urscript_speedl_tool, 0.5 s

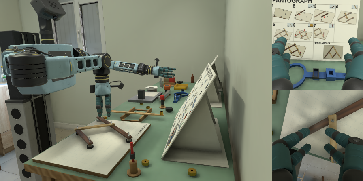R -150 255 817, -1 100 0, 7 0 -100, 28, tips 19 -22 131, 19 22 131, -19 21 131, -19 -22 131. L 238 161 1337, 93 13 -34, -35 0 -94, 112, tips 19 66 131, 19 -66 131, -19 -66 131, -19 66 131. Base. Camera 326, -1 20 98, 100 5 0

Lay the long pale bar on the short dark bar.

speedl(in_tool([0.083, -0.149, 0.003, 0.00, 0.00, 0.41]), a=5) # right
rq_move(191) # right
set_thumb([0.000, 0.000, 0.000]) # right
set_index([0.000, 0.000, 0.000]) # right
set_middle([0.000, 0.000, 0.000]) # right
set_ring([0.000, 0.000, 0.000]) # right
speedl(in_tool([0.000, 0.000, 0.000, 0.00, 0.00, 0.00]), a=5) # left
rq_move(0) # left
set_thumb([0.000, 0.000, 0.000]) # left
set_index([0.000, 0.000, 0.000]) # left
set_middle([0.000, 0.000, 0.000]) # left
set_ring([0.000, 0.000, 0.000]) # left
set_base([0.000, 0.000, 0.000])
